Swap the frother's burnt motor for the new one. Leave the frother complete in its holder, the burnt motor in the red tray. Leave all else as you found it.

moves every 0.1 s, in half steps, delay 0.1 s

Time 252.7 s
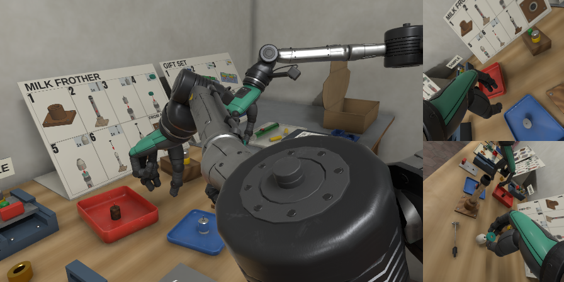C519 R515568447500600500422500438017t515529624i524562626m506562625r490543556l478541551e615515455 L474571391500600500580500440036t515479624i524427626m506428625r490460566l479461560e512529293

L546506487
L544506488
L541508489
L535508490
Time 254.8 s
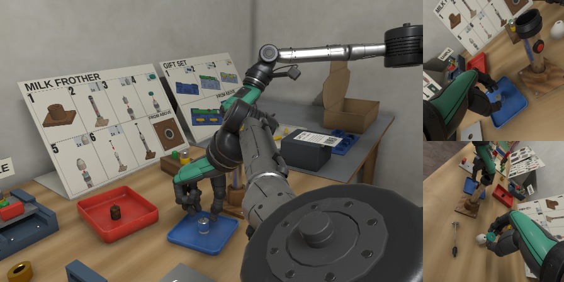C519 R515568447500600500422500438017t515529624i524562626m506562625r490543556l478541551e615515455 L492583387500600500580500440026t515474624i524433626m507433625r490460566l479461560e515533286

L497516501t500501500i500499500m500499500
L499514502
L500512500
L500510500
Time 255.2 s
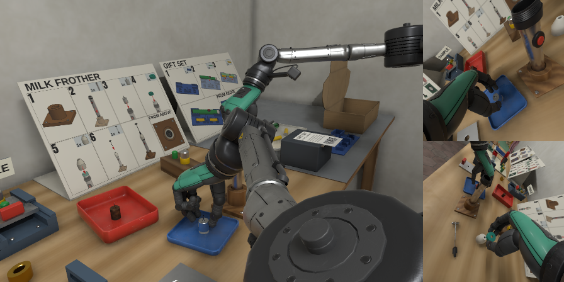C519 R515568447500600500422500438017t515529624i524562626m506562625r490543556l478541551e615515455 L492586387500600500580500440027t515474624i524432626m507432625r490460566l479461560e516534286

hold
L500502500
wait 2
L502500497t500495500i500505500m500505500
L503500495
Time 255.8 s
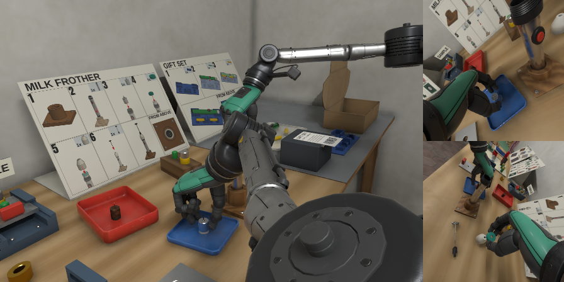C519 R515568447500600500422500438017t515529624i524562626m506562625r490543556l478541551e615515455 L491587387500600500580500440027t515474624i524432626m507432625r490460566l479461560e516535286

L503500495i500506500m500505500
Lt500496500i500506500m500505500
Lt500496500i500506500m500505500
Lt500499500i500506500m500505500
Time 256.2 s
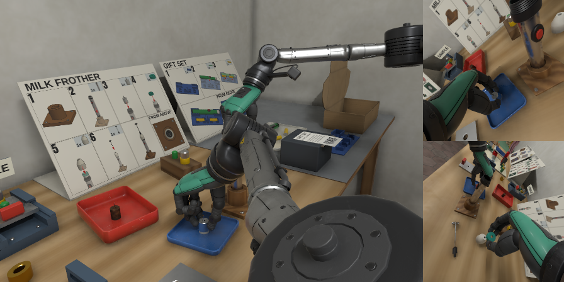C519 R515568447500600500422500438017t515529624i524562626m506562625r490543556l478541551e615515455 L492587386500600500580500440015t515469624i524439626m507438625r490460566l479461560e516535285

Lt500497499i499502499m499501499
Lt501491497i499504498m499503498r500500498l500500498
Lt502485495i499505497m499504497r500500497l501500497
Lt502485495i499507497m500505497
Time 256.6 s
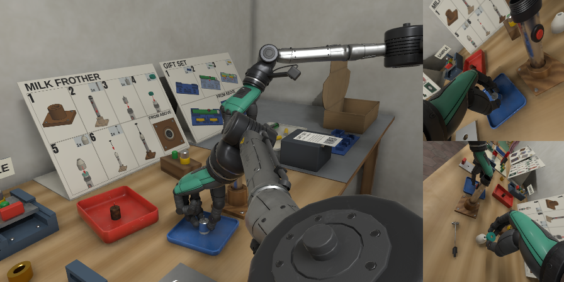C519 R515568447500600500422500438017t515529624i524562626m506562625r490543556l478541551e615515455 L492587386500600500580500440013t515469624i524441626m506440625r490460565l478461559e516535285

Lt501486496m500506498r500500497l501499497
Lt501487497i498508498r500500497
Ll500500498
Lm500507497r500500497l500500498
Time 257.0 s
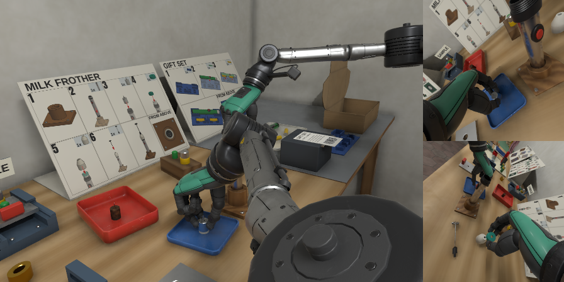C519 R515568447500600500422500438017t515529624i524562626m506562625r490543556l478541551e615515455 L492587386500600500580500440012t515467624i524441625m506440625r490460562l479460555e516535285

hold
Lt501487496r500499497l500499498
hold
Lr500499498l500499498
hold
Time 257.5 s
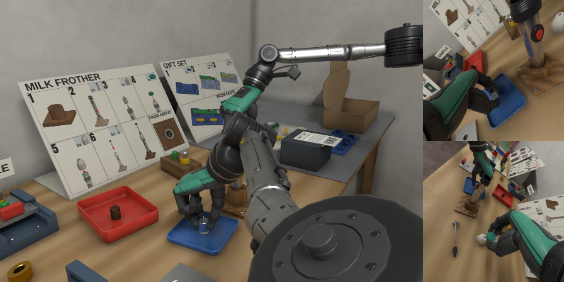C519 R515568447500600500422500438017t515529624i524562626m506562625r490543556l478541551e615515455 L492587386500600500580500440012t515468624i524441626m506440625r490459558l479459553e516535285

Lr499499498
hold
L500494500
L500484500
L500472500r500498499l500499499
L500468500
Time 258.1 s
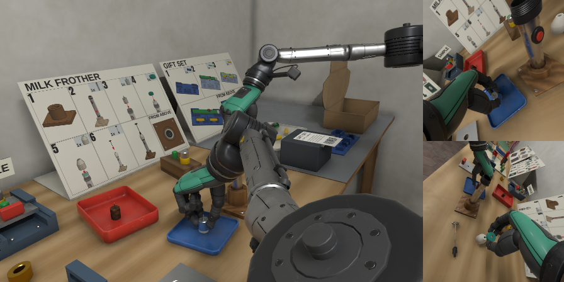C519 R515568447500600500422500438017t515529624i524562626m506562625r490543556l478541551e615515455 L492586386500600500580500440012t515468624i524441626m506440625r490458556l478459552e516534285

L500466500
L500462500
L502460501
L503460499500502500500
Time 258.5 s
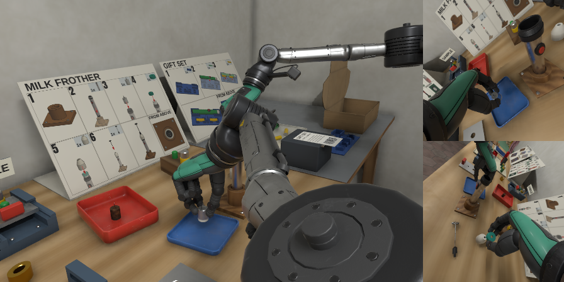C519 R515568447500600500422500438017t515529624i524562626m506562625r490543556l478541551e615515455 L492579386500600500580500440012t515468624i524441626m506440625r490457556l478458551e515532285

L505458503500504500500e490480501
L507452504500504500500
L509452508498506499500
L510452510498506499500
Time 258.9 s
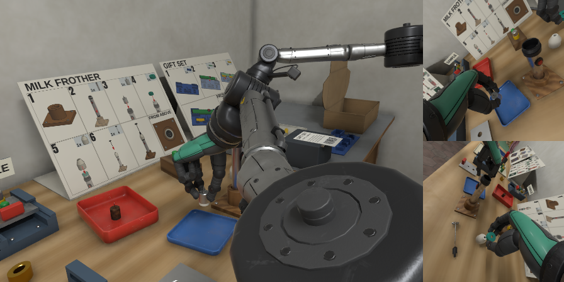C519 R515568447500600500422500438017t515529624i524562626m506562625r490543556l478541551e615515455 L493571387500600500579500439012t515468624i524441626m506440625r490457556l478458551e513529286

L513454514500506500500
L514452517500506500500
L515452518500506500500
L514454520500506500500
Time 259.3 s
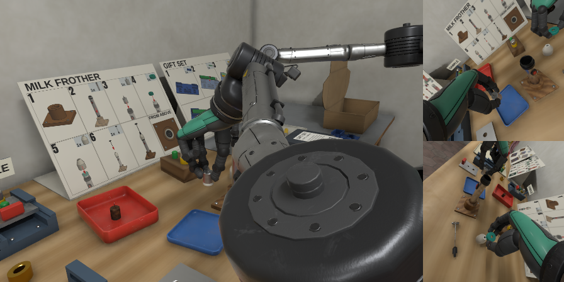C519 R515568447500600500422500438017t515529624i524562626m506562625r490543556l478541551e615515455 L495561389500600500576500435012t515468624i524441626m506440625r490457556l478458551e512527288

L516460520500506500500
L515464522500506500500
L516466525500508500500
L517466528500510500500
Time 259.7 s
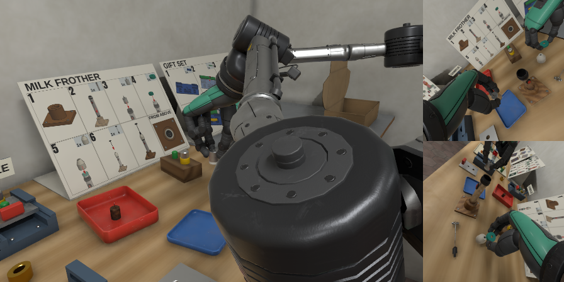C519 R515568447500600500422500438017t515529624i524562626m506562625r490543556l478541551e615515455 L498553393500600500574500432012t515468624i524441626m506440625r490457556l478458551e510525293

L518466529500510500500
L522468531500508500500
L523472533500508500500t500487495m500506497
L522476535500510500500
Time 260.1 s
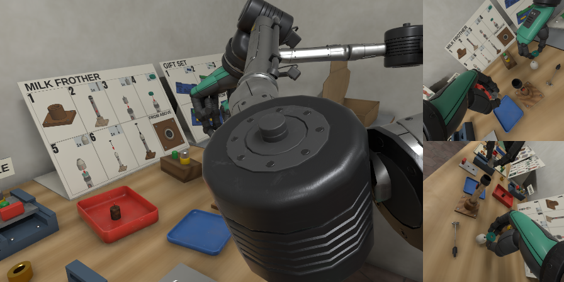C519 R515568447500600500422500438017t515529624i524562626m506562625r490543556l478541551e615515455 L502546399500600500569500428012t515468624i524441626m506440625r490457556l478458551e509524300

L521482532500510500500e497488530
L520488530500508500500
L519496527502506501500
L517504523502504501500
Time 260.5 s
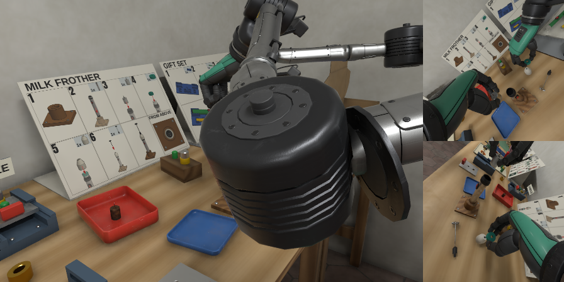C519 R515568447500600500422500438017t515529624i524562626m506562625r490543556l478541551e615515455 L506543406500600500564500423012t514468624i524441626m507440625r490457556l478458551e509522307

L516510520501504498500
L513516519
L510516515500502500500
hold
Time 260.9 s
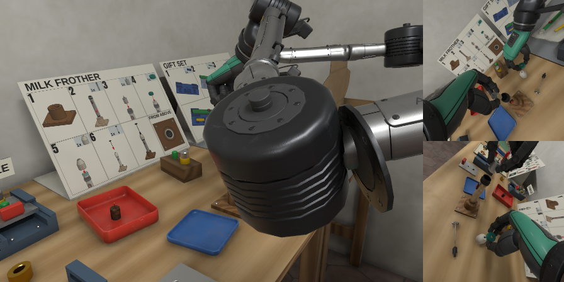C519 R515568447500600500422500438017t515529624i524562626m506562625r490543556l478541551e615515455 L509544410500600500562500422012t514468624i524441626m507440625r490457556l478458551e510523311

hold
hold
hold
L500502500
L500506500
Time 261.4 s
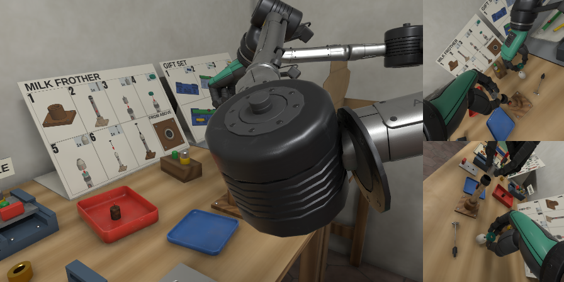C519 R515568447500600500422500438017t515529624i524562626m506562625r490543556l478541551e615515455 L510546411500600500562500421012t514468624i524441626m507440625r490457556l478458551e510523312

L500508500
L501506498
L501506498
hold
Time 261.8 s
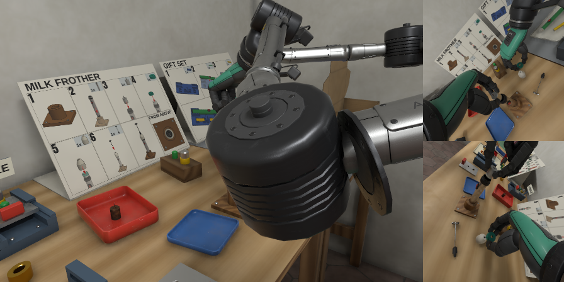C519 R515568447500600500422500438017t515529624i524562626m506562625r490543556l478541551e615515455 L510547411500600500562500421012t514468624i524441626m507440625r490457556l478458551e510524311

L500504500
L500504500
L500506500
L500504500
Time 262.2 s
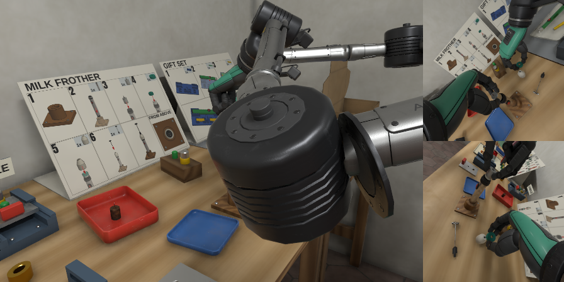C519 R515568447500600500422500438017t515529624i524562626m506562625r490543556l478541551e615515455 L510548411500600500562500421012t514468624i524441626m507440625r490457556l478458551e510524311

L501504498
L501504498t502487496m499506498
L501504498
L500504500
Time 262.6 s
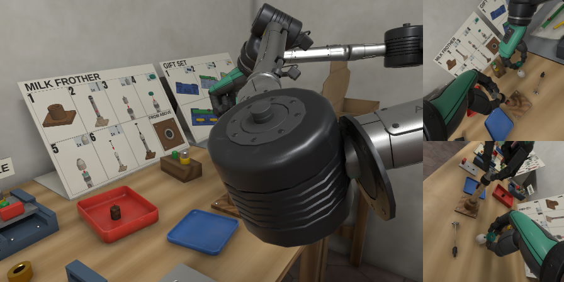C519 R515568447500600500422500438017t515529624i524562626m506562625r490543556l478541551e615515455 L510549411500600500562500421012t515468624i524441626m506440625r490457556l478458551e510525311

hold
Rt501516495i498487495 L500504500
L501504498
L501504498
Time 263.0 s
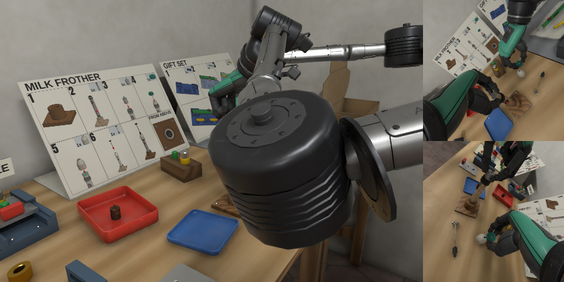C519 R515568447500600500422500438017t515529624i524561626m506562625r490543556l478541551e615515455 L510550411500600500562500421012t515468624i524441626m506440625r490457556l478458551e510525311

L501504498
L502504501
Rt504517496m501494498 L502504501
L503504499
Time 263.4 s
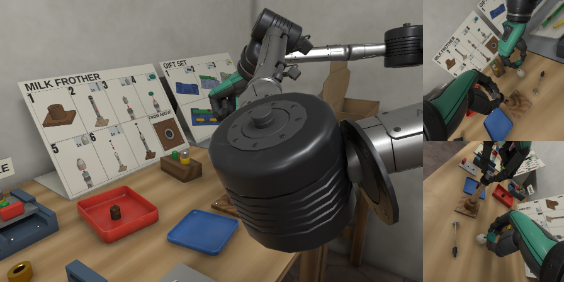C519 R515568447500600500422500438017t514529624i524561625m506561625r490543556l478541551e615515455 L510551411500600500562500421012t515468624i524441626m506440625r490457556l478458551e510526310

L501506498
hold
L500500500
hold
hold
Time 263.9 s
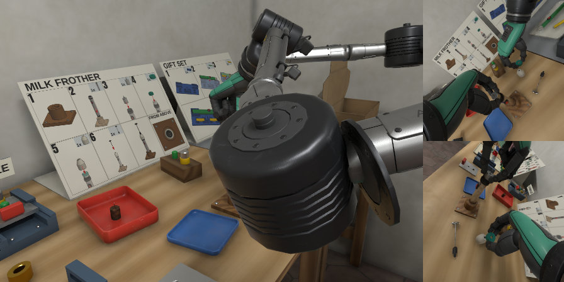C519 R515568447500600500422500438017t515528625i524560625m507561625r490543556l478541551e615515455 L510551411500600500562500421012t515468624i524441626m506441625r490457556l478458551e511526310

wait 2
Rt503519494i498489496m499496498
Lt500491498i499505498m500503499
Lt500498500i500501500m500501500
Lt500501500i500499500m500499500
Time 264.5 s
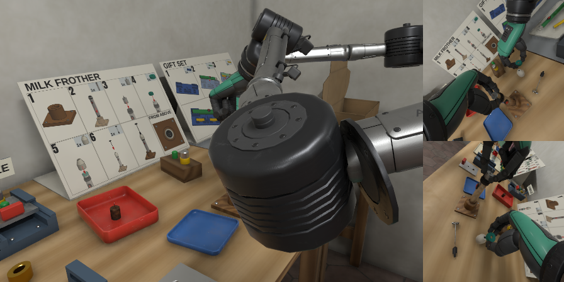C519 R515568447500600500422500438017t515529625i524561625m506561625r490543556l478541551e615515455 L510551411500600500562500421012t515468624i524441626m506440625r490457556l478458551e511526310

Rt502517495m500494498 Lt500501500i500498500m500498500
Lt500501500i500498500m500497500
Lt500502500i500497500m500497500
Lt500507500i500490500m500491501r500501502l500501501
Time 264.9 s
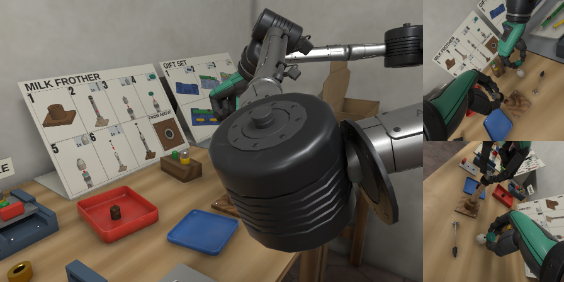C519 R515568447500600500422500438017t515529625i524561625m506561625r490543556l478541551e615515455 L510551411500600500562500421016t515470624i524439626m506439624r490457556l478458551e511526310

Lt500511500i500487500m500485501r500504504l501503503
Lt500508500m501484501r500501505l500501504
Lt500505500m501490500r500501503l501502504
Lm501499500r500500506l501501506
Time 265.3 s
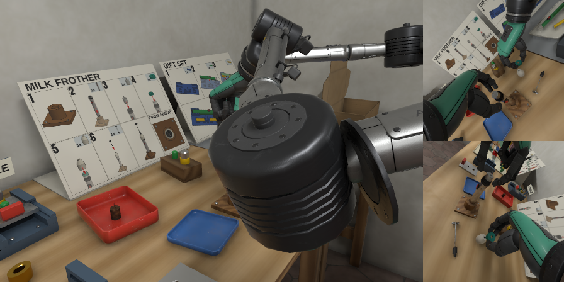C519 R515568447500600500422500438017t515529625i524561625m506561625r490543556l478541551e615515455 L510551411500600500562500421038t515479624i524427626m506425625r490459559l478460553e511526310

Lm500503500
Lr500501505
Lr500500502
Lm500501500
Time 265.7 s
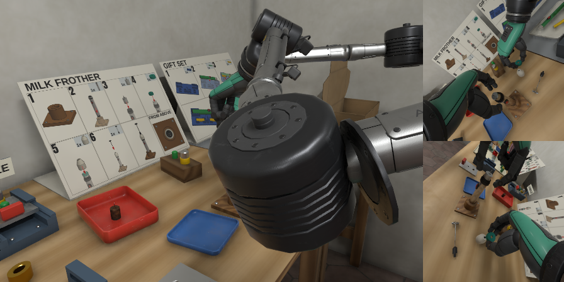C519 R515568447500600500422500438017t515529625i524561625m506561625r490543556l478541551e615515455 L510551411500600500562500421040t515481624i524426626m506425625r490460566l479461559e511526310

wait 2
L500486500
L500474500
L500468500
L501472498
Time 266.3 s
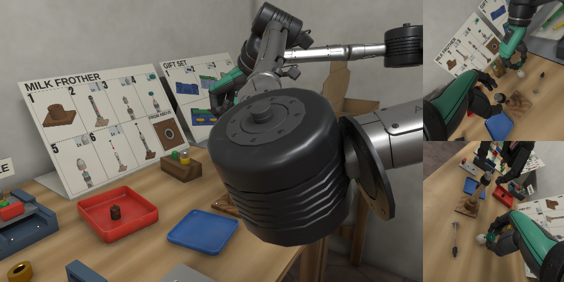C519 R515568447500600500422500438017t515529625i524561625m506561625r490543556l478541551e615515455 L510548411500600500562500421040t515481624i524426626m506426625r490460566l479461559e510525311

L501474498503498499500
L500478496506498497500
L499482481512494495500
L500486468517490491500
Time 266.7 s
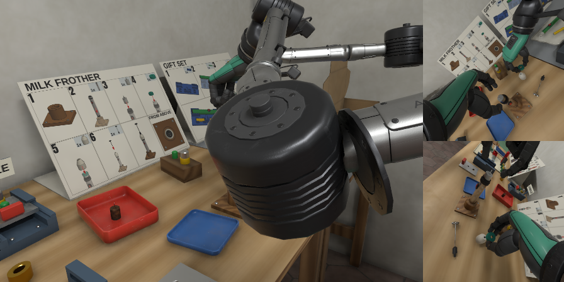C519 R515568447500600500422500438017t515529625i524561625m506561625r490543556l478541551e615515455 L510543411501600503563502422040t515481624i524425626m506426625r490460566l479461559e510523311

L501492462522486489500
L502498464523486488500
L503504467525486489500
L501510470525484489500
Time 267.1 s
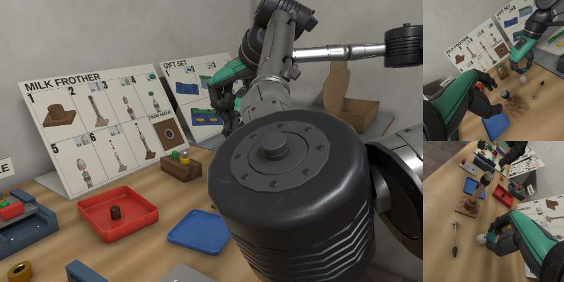C519 R515568447500600500422500438017t515529625i524561625m506561625r490543556l478541551e615515455 L510542404507598518570508429040t515481624i524425626m506426625r490460566l479461559e510526300

L501516470525484489500
L500520472525484489500
L499524474527484488500
L499526477527484488500
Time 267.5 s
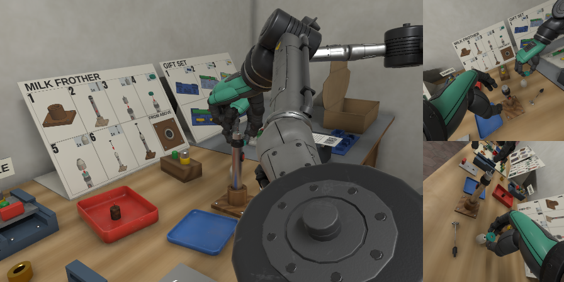C519 R515568447500600500422500438017t515529625i524561625m506561625r490543556l478541551e615515455 L510545399512592537578514440040t515481624i524425626m506426625r490460566l479461559e513531287

L499526481527484488500e524510440
R500498500 L500528484527484488500
R500490500500502500500 L500528491528484486500
R498480499500504500500 L501528494528484486500
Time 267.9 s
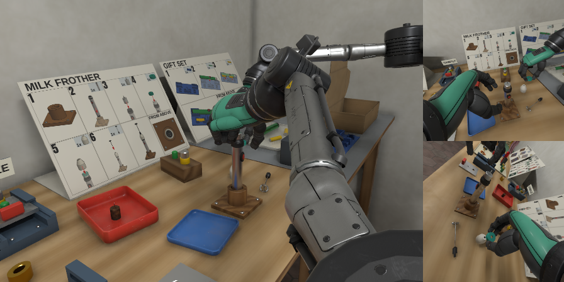C519 R515568447500600500422500438017t515529625i524561625m506561625r490543556l478541551e615515455 L510550396514582555586518452040t515481624i524425626m506426625r490460566l479461559e518533275

R499470497500506500500 L501528498527482488500
R500468496500508500500 L501528498527482488500
R501466494500508500500 L503530499527482488500
R501468494500508500500 L501532498527484488500
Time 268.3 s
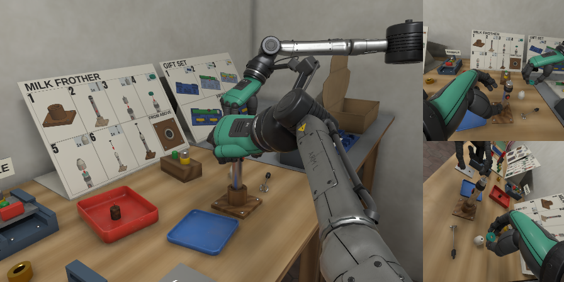C519 R515563446500600500419500441017t515529625i524561625m506561625r490543556l478541551e616513456 L510555396513569572593517466040t515481624i524425626m506426625r490460566l479461559e525539269

R500466491500508500500 L502534501527484488500
R500466488500510500500 L502534501527484488500e550546493
R499468486500510500500 L503532504527482488500e556550499
R497468485500510500500 L503530504527484488500
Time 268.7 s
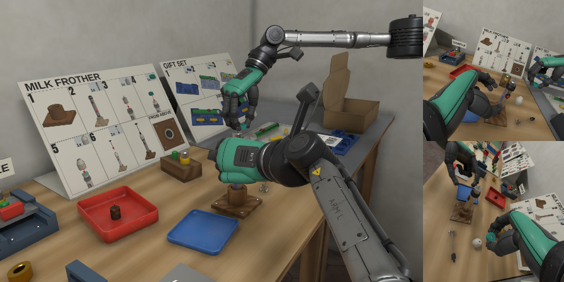C519 R515556444500600500415500447017t515529625i524561625m506561625r490543556l478541551e617510457 L510561397510553584597514480040t515481624i524425626m506426625r490460566l479461559e534547267

R498470483500510500500 L502528505527484488500
R497472480500510500500 L503528504525484489500
R499474481500510500500 L502524505525484489500
R497474480500510500500 L501522507524484490500
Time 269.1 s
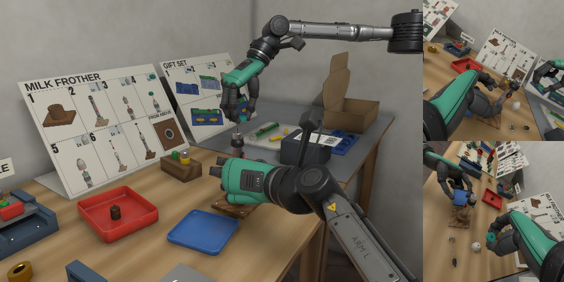C519 R514550441500600500412500453017t515529625i524561625m506561625r490543556l478541551e618507458 L510566398504536593599509493040t515481624i524425626m506426625r490460566l479461559e547558268

R498478478500510500500 L501518510521488491500
R497480477500508500500e497482501 L502516513516490493500
R498484476500508500500 L501512519510494494500
R498486471500508500500 L499512527506494497500e522520535
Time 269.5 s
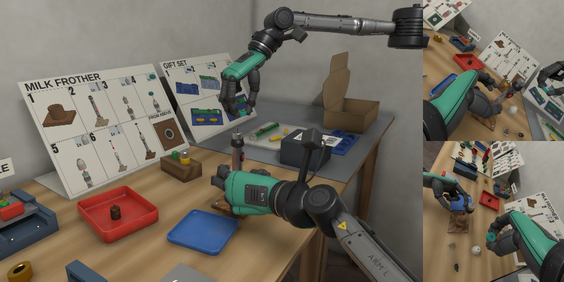C519 R514546437500600501409500459017t515529625i524561625m506561625r490543556l478541551e618504458 L510569400498523597600503502040t515481624i524425626m506426625r490460566l479461559e561566273

R497488469500508500500 L498508531505496498500e515516538
R497488469500508500500 L500508532505496498500e517516539
R496488470500508500500 L501506531506496497500
R498490471499508502500t503518495i498489497 L500506528
